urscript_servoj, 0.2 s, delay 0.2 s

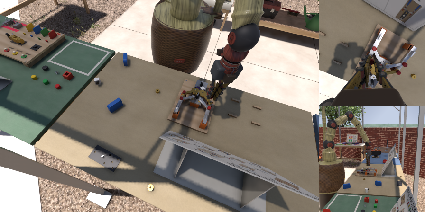R joints -16 13 38 98 -1 31 5, 515 134 960, 0 -1 -100, 20 -98 1, 13. Torso joints 315. Base. Camera 950 -89 1501, -55 -1 -83, -7 100 4
servoj([-0.2719, 0.2196, 0.6714, 1.7102, -0.0210, 0.5358, 0.0934])
rq_move(230)
set_torso([0.315])
set_base([0.000, 0.000, 0.0000])

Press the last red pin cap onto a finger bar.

servoj([-0.2863, 0.2466, 0.6816, 1.6935, -0.0003, 0.5130, 0.0912])
rq_move(255)
set_base([0.000, 0.000, 0.0002])
